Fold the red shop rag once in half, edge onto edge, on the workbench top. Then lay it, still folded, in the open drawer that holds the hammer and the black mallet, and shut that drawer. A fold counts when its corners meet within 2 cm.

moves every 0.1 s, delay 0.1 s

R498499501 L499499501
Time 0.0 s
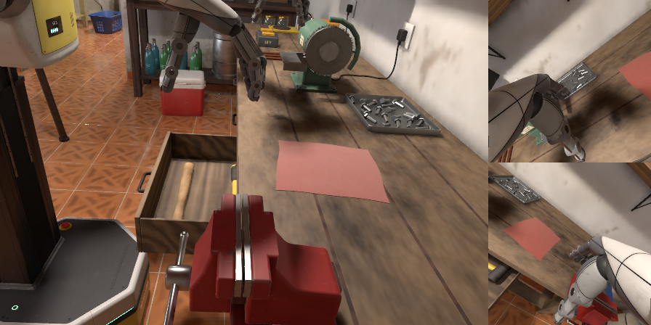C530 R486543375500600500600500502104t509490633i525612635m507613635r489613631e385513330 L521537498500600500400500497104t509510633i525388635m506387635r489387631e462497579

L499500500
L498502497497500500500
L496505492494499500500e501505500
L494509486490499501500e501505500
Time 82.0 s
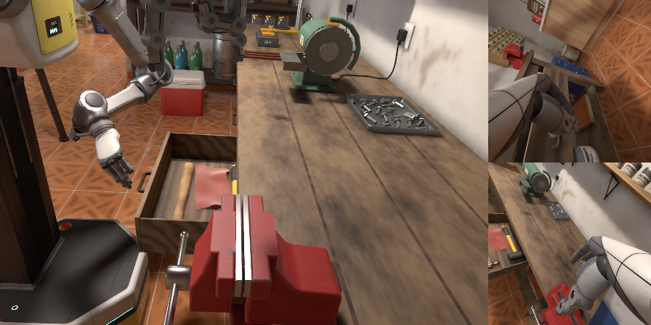C530 R484525349500600500584500554057t510501634i516601635m507547580r489543571e398529333 L427645457550586501475513596001t516462634i517437635m507453580r489457571e424598563

Lt500501501i500498501m500500501r500500501
Li499496501m500500501r500500501
hold
L502499501
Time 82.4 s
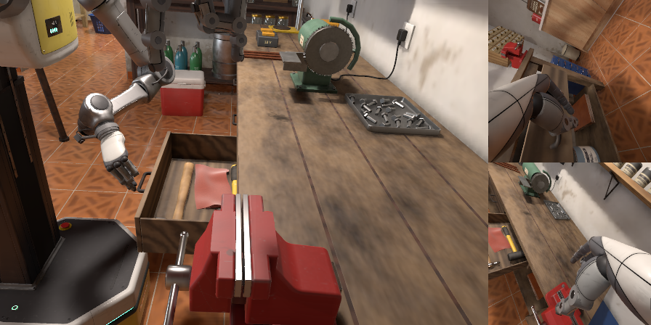C530 R484525349500600500584500554057t510501634i516601635m507547580r489543571e398529333 L428646457550587501475513596001t516463635i517437635m507453580r489457572e424597564

L516499502
L531499503
L538499503e520484505
L541499504i499497501e521482504
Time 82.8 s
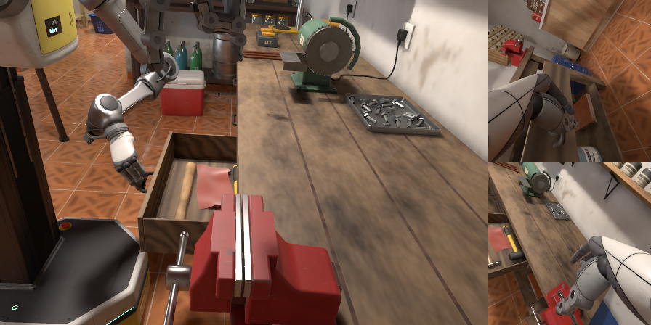C530 R483525349500600500584500554057t510501634i516601635m507547580r489543571e398529333 L437646457550587501476513596001t516463635i518438635m507453580r489457572e427595565

L541499504i499497501e519483504
L540499504i499496501e517485504
L540499504e516485503
L540498504i499496501e515485502
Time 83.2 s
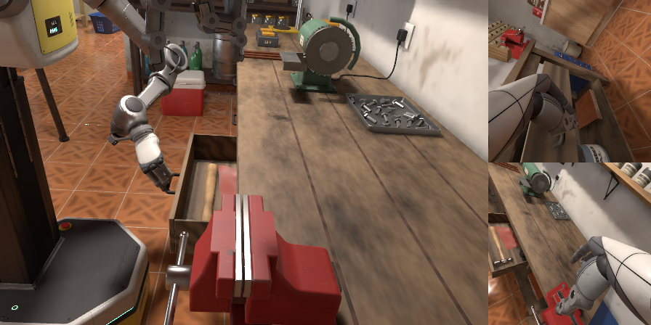C530 R484525349500600500584500554057t510501634i516601635m507547580r489543571e398529333 L456646457550587501476513596001t516463635i518438635m507453580r489457572e437586566

L541498504e515485501
L540498503i498496501e514486499
L540498503i498496501e513487498
L540498503e513487497
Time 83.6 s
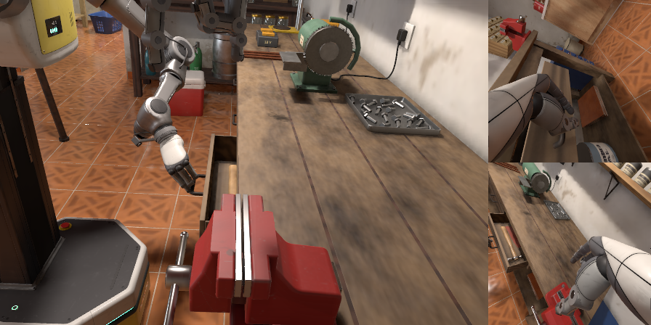C530 R484525349500600500584500554057t510501634i516601635m507547580r489543571e398529333 L470646457550587501476513596002t516463635i517437635m507453580r489457572e442582566

L539498504i498495501e512488497
L536498504e510489496
L528498503e508492496
L521498502e506494496
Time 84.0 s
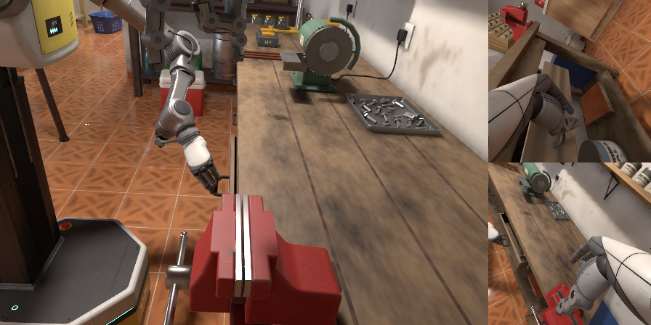C530 R484525349500600500584500554057t510501634i516601635m507547580r489543571e398529333 L487646457550587501476513596002t516463635i517436636m507453580r489457572e447576564

L516498502i499496500e505496496
L516498502e504496496
L516498501e504496496
L515498502e504496495
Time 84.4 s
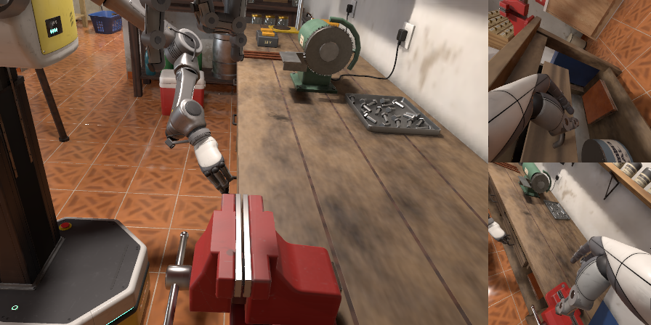C530 R484525349500600500584500554057t510501634i516601635m507547580r489543571e398529333 L493646458550587501476513596002t516463635i517437635m507453580r489457572e448575563

L509498501i498494501e503498497
Le501499498
L502498501
hold
